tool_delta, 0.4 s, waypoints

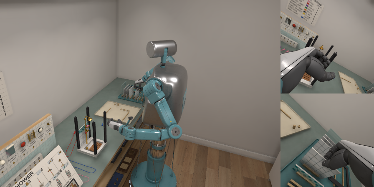R 25 1006 2057, -7 100 2, -94 -7 33, 0, tips 15 41 124, 21 55 125, 4 55 125. L -130 844 1209, -5 26 96, 100 0 5, 31, tips 15 -23 125, 21 -70 125, 4 -70 125. Base. Camera 1125, 3 46 89, 100 -6 0

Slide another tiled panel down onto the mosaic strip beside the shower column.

R500500495500500499501t501512496i499492497m501495498 L500500500500499500499t500500500i500499500m500500500 B500500500
